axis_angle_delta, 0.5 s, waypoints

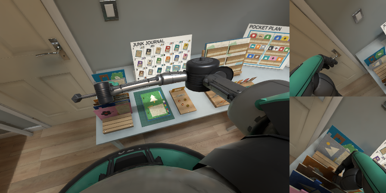R 432 78 107, 7 0 -100, 100 0 7, 0, tips 15 42 124, 16 54 125, 7 43 72, -9 40 64, -21 39 58. L 407 274 507, 0 0 -100, -100 0 0, 96, tips 15 12 123, 21 -106 124, 4 -106 125, -13 -107 122, -28 -104 102. Base. Head -14 54. Camera 83 -18 577, 54 -14 -83, -25 -97 1

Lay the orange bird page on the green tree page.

right position: 0.1 0.1 9.7; thumb: 0.1 0.7 -0.3; index: 0.1 -0.8 -0.2; middle: 0.0 0.0 -0.6; ring: 0.0 0.0 -0.6; little: 0.1 0.1 -0.5
left position: 0.0 0.0 0.0
base: 0.0 0.0 0.0
